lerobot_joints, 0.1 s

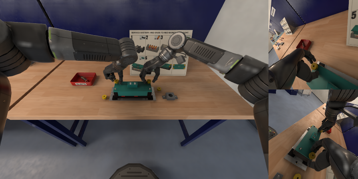R joints 108 32 -90 75 124 -72 -51, 561 -86 84, 0 0 -100, -2 100 0, 34, tips 15 22 125, 24 71 125, 6 71 125, -10 40 66, -21 39 59. L joints 129 14 -115 90 87 -93 122, 563 101 83, 1 0 -100, -59 -80 0, 34, tips 15 -22 124, 23 -71 125, 6 -71 125, -10 -41 66, -21 -39 59. Torso joints 179. Base. Head 0 36. Camera 166 -1 412, 70 0 -71, 0 -100 0
{"right_j1.pos": 108.3, "right_j2.pos": 31.9, "right_j3.pos": -89.7, "right_j4.pos": 74.7, "right_j5.pos": 123.8, "right_j6.pos": -72.3, "right_j7.pos": -51.1, "right_grip.pos": 35, "right_thumb_x.pos": 14.9, "right_thumb_y.pos": 22.4, "right_thumb_z.pos": 124.5, "right_index_x.pos": 23.7, "right_index_y.pos": 71.1, "right_index_z.pos": 125.5, "right_middle_x.pos": 6.2, "right_middle_y.pos": 70.9, "right_middle_z.pos": 125.1, "right_ring_x.pos": -9.7, "right_ring_y.pos": 40.0, "right_ring_z.pos": 65.8, "right_little_x.pos": -21.5, "right_little_y.pos": 39.4, "right_little_z.pos": 59.1, "left_j1.pos": 128.8, "left_j2.pos": 14.3, "left_j3.pos": -115.4, "left_j4.pos": 89.6, "left_j5.pos": 87.0, "left_j6.pos": -93.5, "left_j7.pos": 122.1, "left_grip.pos": 35, "left_thumb_x.pos": 15.2, "left_thumb_y.pos": -22.2, "left_thumb_z.pos": 124.1, "left_index_x.pos": 23.3, "left_index_y.pos": -70.8, "left_index_z.pos": 125.0, "left_middle_x.pos": 6.1, "left_middle_y.pos": -71.1, "left_middle_z.pos": 125.2, "left_ring_x.pos": -9.8, "left_ring_y.pos": -40.6, "left_ring_z.pos": 65.7, "left_little_x.pos": -21.4, "left_little_y.pos": -39.3, "left_little_z.pos": 59.5, "t1.pos": 179.4, "forward.pos": 0.0, "left.pos": 0.0, "turn_left.pos": 0.0, "pan.pos": 0.1, "tilt.pos": 35.6}

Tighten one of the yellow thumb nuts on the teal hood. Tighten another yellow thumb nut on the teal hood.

{"right_j1.pos": 105.7, "right_j2.pos": 21.4, "right_j3.pos": -86.2, "right_j4.pos": 56.3, "right_j5.pos": 128.2, "right_j6.pos": -93.4, "right_j7.pos": -80.7, "right_grip.pos": 35, "right_thumb_x.pos": 14.8, "right_thumb_y.pos": 22.5, "right_thumb_z.pos": 124.5, "right_index_x.pos": 23.4, "right_index_y.pos": 71.9, "right_index_z.pos": 125.4, "right_middle_x.pos": 6.2, "right_middle_y.pos": 70.7, "right_middle_z.pos": 125.0, "right_ring_x.pos": -9.7, "right_ring_y.pos": 40.1, "right_ring_z.pos": 65.1, "right_little_x.pos": -20.9, "right_little_y.pos": 39.4, "right_little_z.pos": 58.6, "left_j1.pos": 125.9, "left_j2.pos": 6.3, "left_j3.pos": -117.3, "left_j4.pos": 74.0, "left_j5.pos": 98.7, "left_j6.pos": -105.0, "left_j7.pos": 139.0, "left_grip.pos": 35, "left_thumb_x.pos": 15.3, "left_thumb_y.pos": -22.1, "left_thumb_z.pos": 124.2, "left_index_x.pos": 23.3, "left_index_y.pos": -70.8, "left_index_z.pos": 125.0, "left_middle_x.pos": 6.1, "left_middle_y.pos": -70.5, "left_middle_z.pos": 125.3, "left_ring_x.pos": -9.8, "left_ring_y.pos": -40.7, "left_ring_z.pos": 65.3, "left_little_x.pos": -21.2, "left_little_y.pos": -39.3, "left_little_z.pos": 59.5, "t1.pos": 180.8, "forward.pos": 0.0, "left.pos": 0.0, "turn_left.pos": 0.0, "pan.pos": 0.1, "tilt.pos": 35.6}
